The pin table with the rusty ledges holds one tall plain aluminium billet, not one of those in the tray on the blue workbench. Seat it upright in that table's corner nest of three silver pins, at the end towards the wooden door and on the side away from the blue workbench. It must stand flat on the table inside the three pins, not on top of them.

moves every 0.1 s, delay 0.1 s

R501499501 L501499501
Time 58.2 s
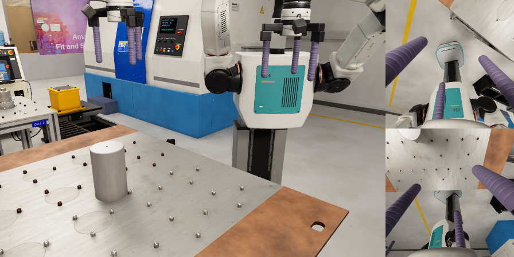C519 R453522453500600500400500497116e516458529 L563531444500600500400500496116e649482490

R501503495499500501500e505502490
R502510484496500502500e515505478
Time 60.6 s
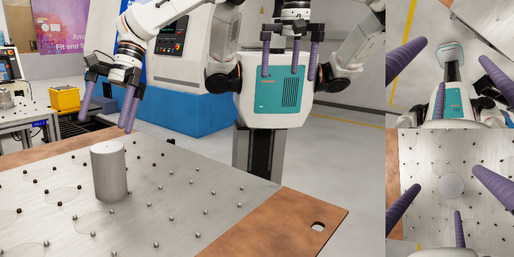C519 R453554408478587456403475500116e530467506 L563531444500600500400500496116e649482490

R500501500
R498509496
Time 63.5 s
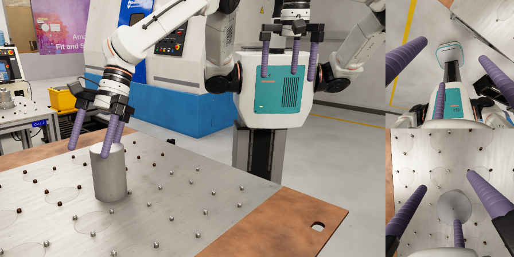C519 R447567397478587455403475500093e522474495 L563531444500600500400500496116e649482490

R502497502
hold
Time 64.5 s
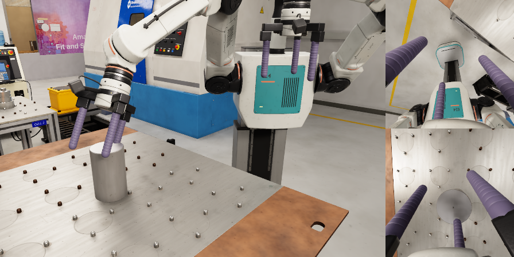C519 R447566397478587455403475500102e523474495 L563531444500600500400500496116e649482490

R500498501500500500500
R500500501
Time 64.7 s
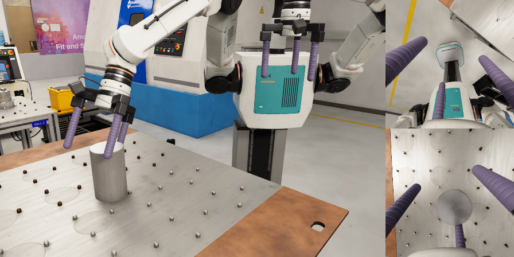C519 R447566397477587455403475500116e523474494 L563531444500600500400500496116e649482490

R501509501
R501518501
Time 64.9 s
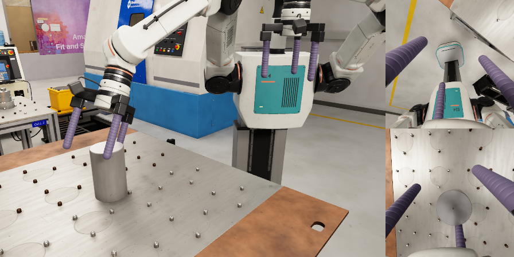C519 R447567397478587455403475500116e522474494 L563531444500600500400500496116e649482490

R501519500
R501514500
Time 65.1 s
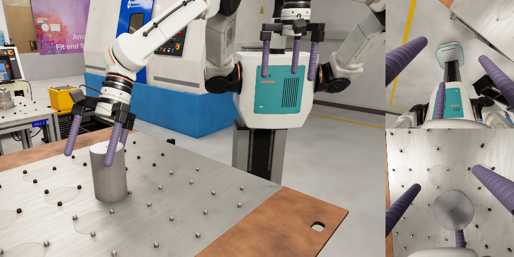C519 R447572397478587455403475500116e521475493 L563531444500600500400500496116e649482490

R501506501
R501501502
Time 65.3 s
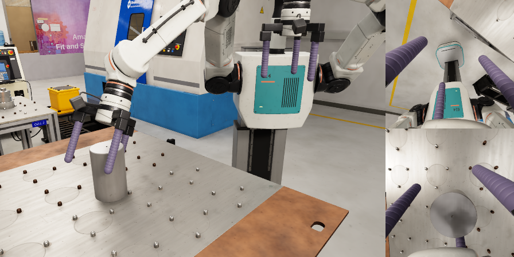C519 R447575396478587455403475500116e520476492 L563531444500600500400500496116e649482490

hold
R501498501500500500460
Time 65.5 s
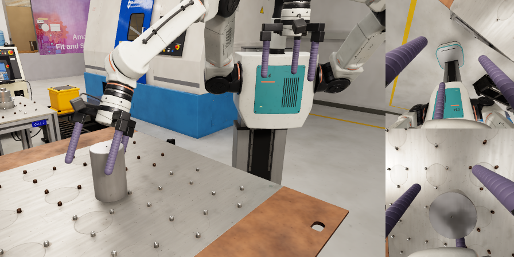C519 R447575396478587455403475500116e520476492 L563531444500600500400500496116e649482490

R501498501500500500460
R501499501500500500460
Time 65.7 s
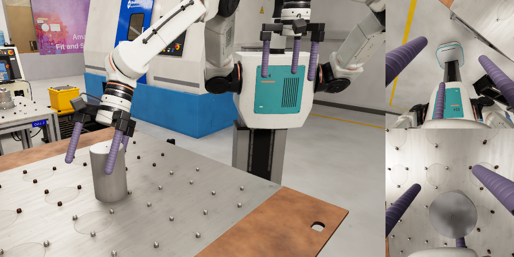C519 R447575396478587455403475500111e520476492 L563531444500600500400500496116e649482490

R501498501500500500460
R501498501500500500490
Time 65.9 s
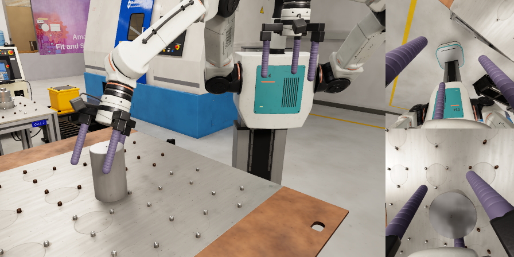C519 R447575396478587456403475500090e520476492 L563531444500600500400500496116e649482490

R501498501499500500490
R501496501499500500490
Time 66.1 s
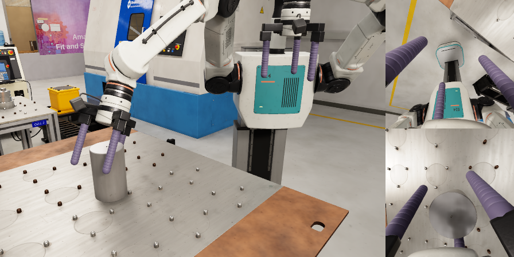C519 R447575396478587455403475500090e520476492 L563531444500600500400500496116e649482490

R501489501500500500500
R501480501
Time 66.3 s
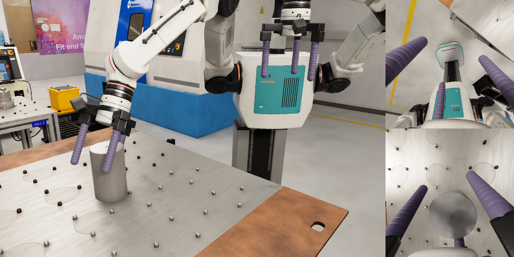C519 R447575396478587455403475500090e520476492 L563531444500600500400500496116e649482490

R501472501
R503471503 L503498504
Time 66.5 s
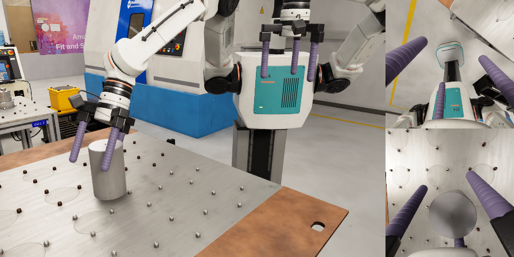C519 R447572396478587455403475500090e521476493 L563531443500600501400500496116e649482490

R504477505
Re503503496
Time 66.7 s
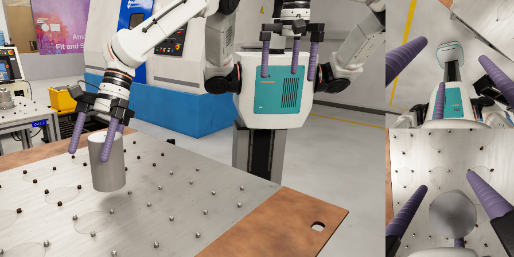C519 R447567396478586455403475500090e521474494 L563531444500600500400500496116e650482490

hold
hold
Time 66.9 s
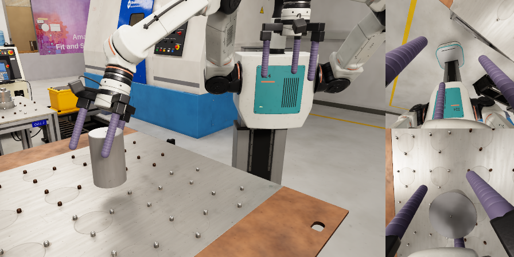C519 R447566397478586455403475500090e522474495 L563531444500600500400500496116e650482490

R513494501501498500500
R526493502501495500500
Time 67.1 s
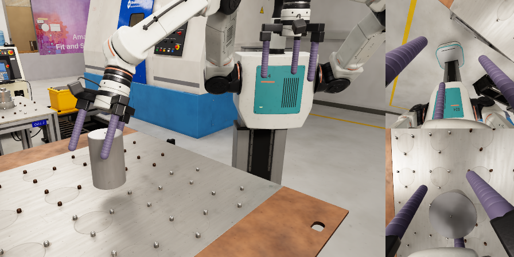C519 R447567396478586455403475500090e522474495 L563531444500600500400500496116e650482490

R541492502500492500500e514496505
R550492501501489499500e515494508
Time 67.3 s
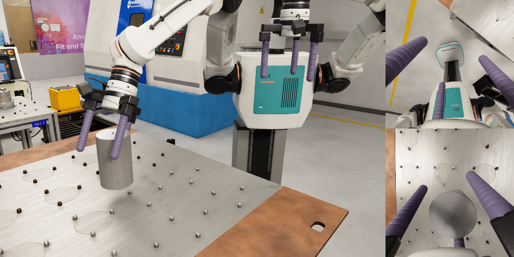C519 R454567396479586454403475495090e524473496 L563531444500600500400500496116e649482490

R555493500502486499500e511493510
R555494500501483499500e506493511
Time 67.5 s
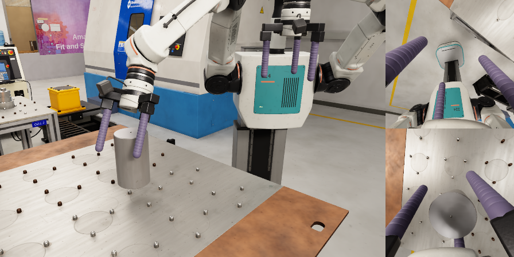C519 R465566395484587452404475486090e528471499 L564531444500600500400500496116e650482490

R555494500500482499500
R555494501501482499500
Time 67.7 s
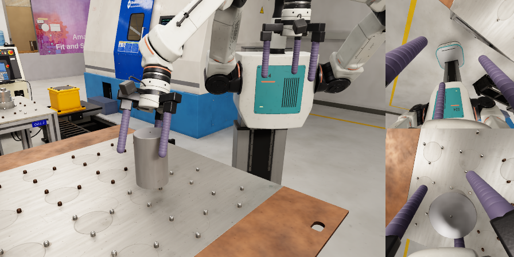C519 R477566395491586451407475474090e530469502 L563531444500600500400500496116e650482490

R556493501501482500500
R556493501501482500500
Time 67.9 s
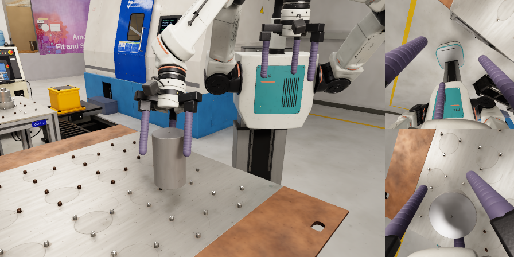C519 R489566394497587450411475462090e531467506 L563531444500600500400500496116e649482490

R557494501501483499500e504499503
R556496500501484499500e507501500
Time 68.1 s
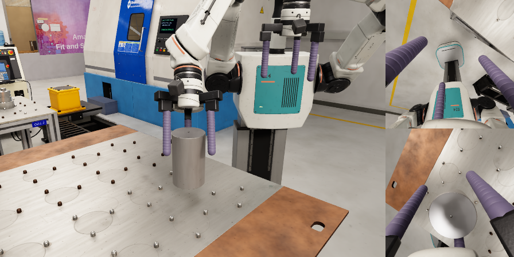C519 R501565394504587450417475450090e531466508 L563531444500600500400500496116e649482490

R552499501501487500500
R545501501501491500500
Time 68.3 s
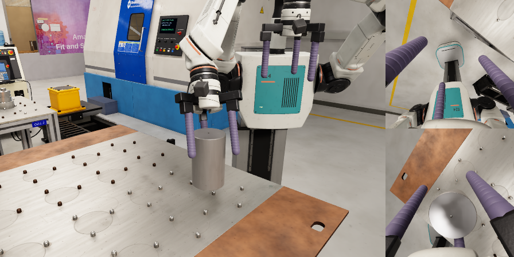C519 R513566393510587451423475441090e533465509 L563531444500600500400500496116e649482490

R532503502
R518505503
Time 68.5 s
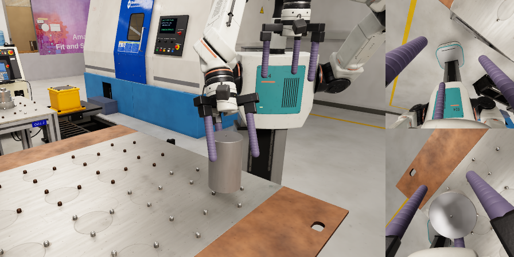C519 R522568393513587452427475437090e535465509 L563531444500600500400500496116e649482490

R507502503
hold
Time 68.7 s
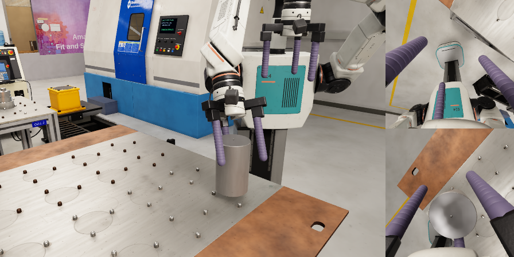C519 R525570393513587452427475437090e536466509 L563531444500600500400500496116e649482490

hold
hold
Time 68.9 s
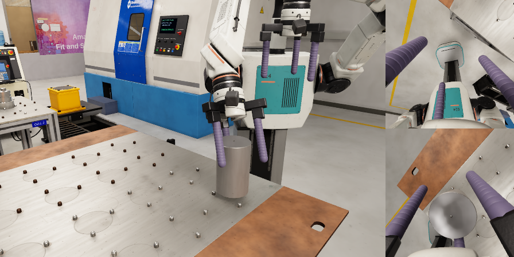C519 R525570393513587452427476437090e536466509 L563531444500600500400500496116e649482490

hold
R501495503500499501500
R501497503
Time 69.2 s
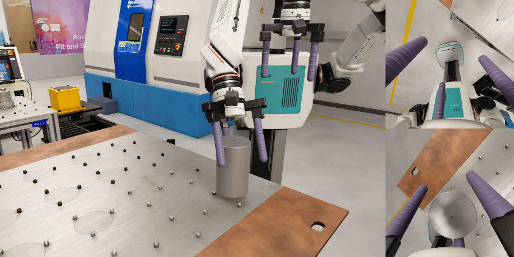C519 R525570393513587452427476437090e536466509 L563531444500600500400500496116e649482490

R501499503
R501502503
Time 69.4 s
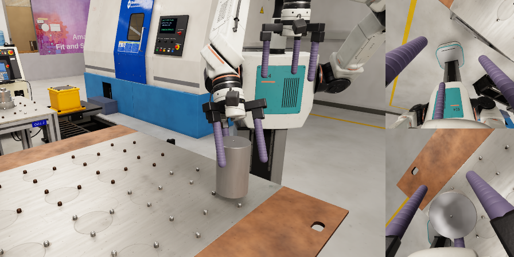C519 R525570393513586451427475436090e535466509 L563531444500600500400500496116e649482490

R501504503
R501505504
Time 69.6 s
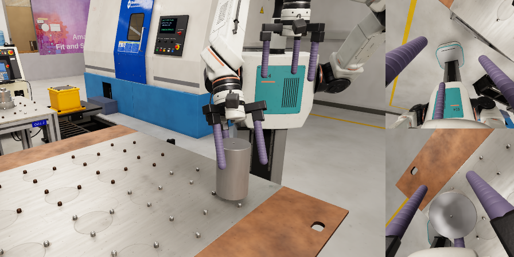C519 R525572393513586451427475436090e535466508 L563531444500600500400500496116e649482490

R501504503
R501503503e503505491
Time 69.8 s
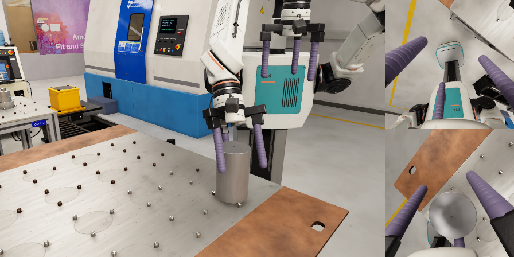C519 R525574393513586451427475436091e534467507 L563531444500600500400500496116e649482490

Re505504494
hold
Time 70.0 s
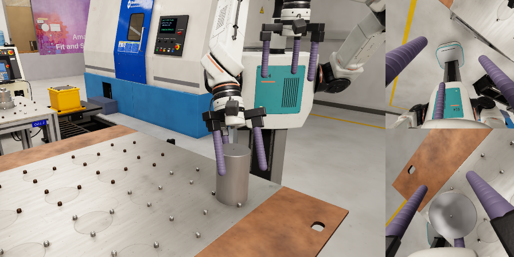C519 R525575393513586451427475436091e535467506 L563531444500600500400500496116e649482490

hold
hold
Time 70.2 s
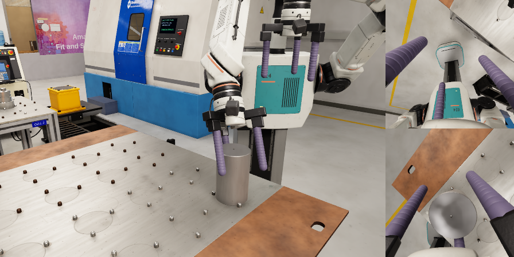C519 R525575393513586451427475436090e535467506 L563531444500600500400500496116e649482490

R501502502500501500526
R501501502
hold
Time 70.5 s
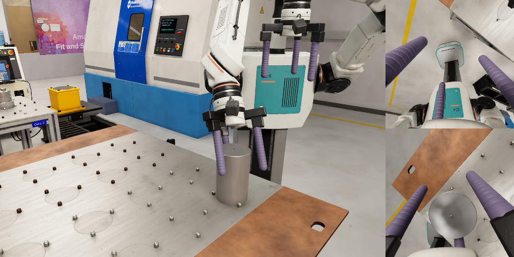C519 R525575393513586451427475436090e535467506 L563531444500600500400500496116e649482490

R501499501
R501498501
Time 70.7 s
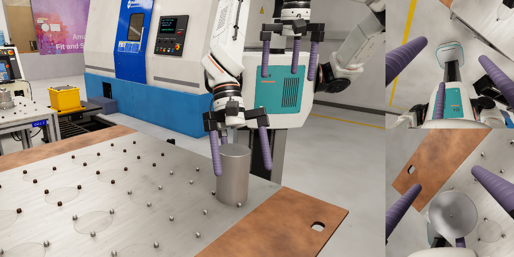C519 R525575393513586451427475437116e535467506 L563531444500600500400500496116e649482490

R501495502
R500486504
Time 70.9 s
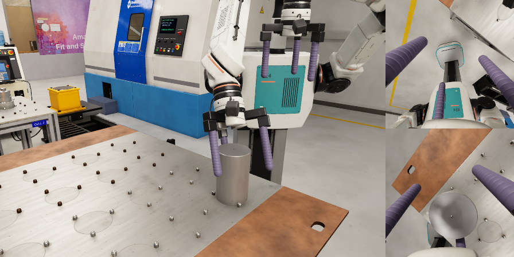C519 R526575393512587451427475437116e535467506 L563531444500600500400500496116e649482490

R499476507
R499465509
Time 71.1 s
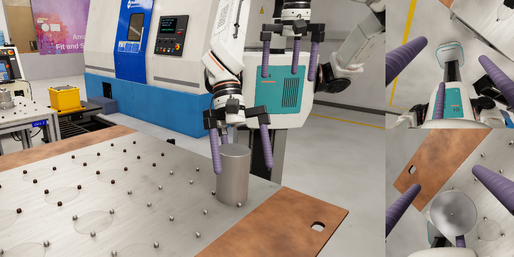C519 R525573393512587451427475437116e536466508 L563531444500600500400500496116e649482490

R499458510e510493518
R499455509e510493518
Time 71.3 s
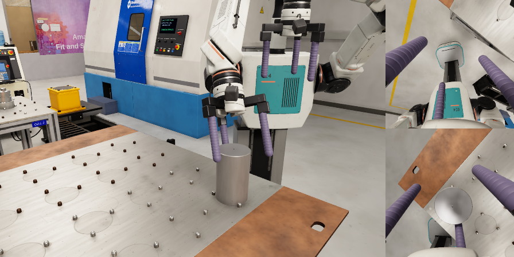C519 R525566395512586451427475437116e537464512 L563531444500600500400500496116e649482490

R499457509e506494516
R499465508e503496512
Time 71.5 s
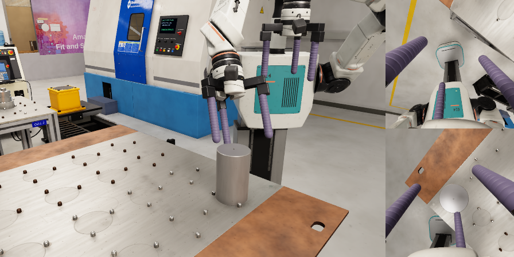C519 R525556397512586451427475437116e539462517 L563531444500600500400500496116e649482490

R499475506e502498507
R499486503
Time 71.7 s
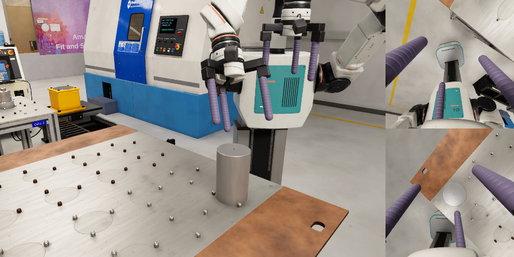C519 R524548399512586451427475437116e540461521 L564531444500600500400500496116e649482490

R500495501
hold
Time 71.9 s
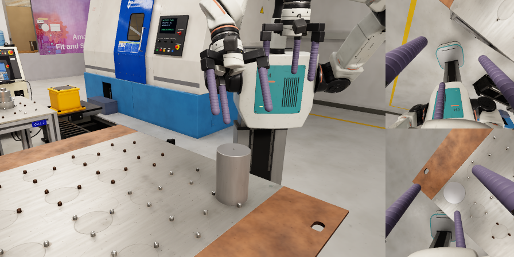C519 R524545399512586451427475437116e540461522 L563531444500600500400500496116e649482490

hold
hold
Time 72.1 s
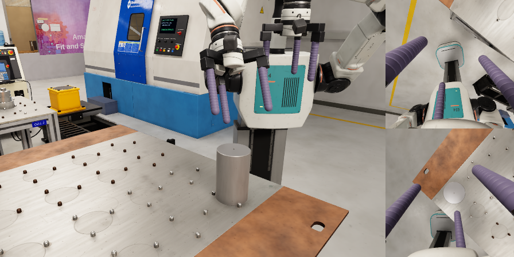C519 R524545399512587451427475437116e540461522 L563531444500600500400500496116e649482490

hold
hold
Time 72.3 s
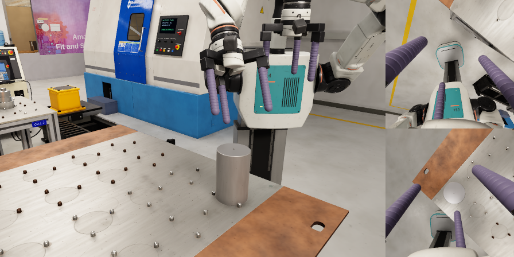C519 R524545399512587451427475437116e540461522 L563531444500600500400500496116e649482490

hold
hold
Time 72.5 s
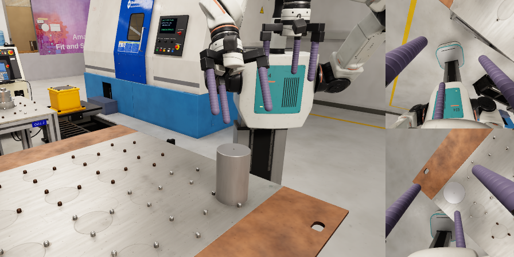C519 R524545399512587451427475437116e540461522 L563531444500600500400500496116e649482490

hold
hold
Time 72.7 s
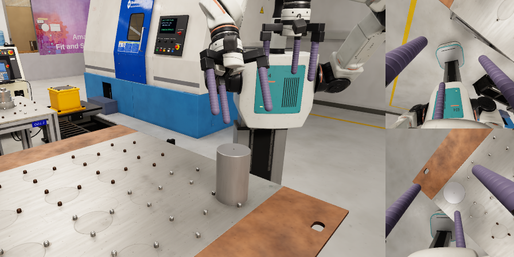C519 R524545399512587451427475437116e540461522 L563531444500600500400500496116e649482490

hold
hold
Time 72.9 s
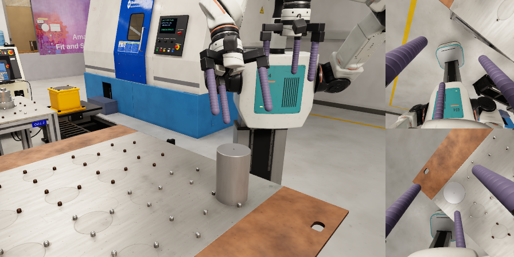C519 R524545399512587451427475437116e540461522 L563531444500600500400500496116e649482490

done
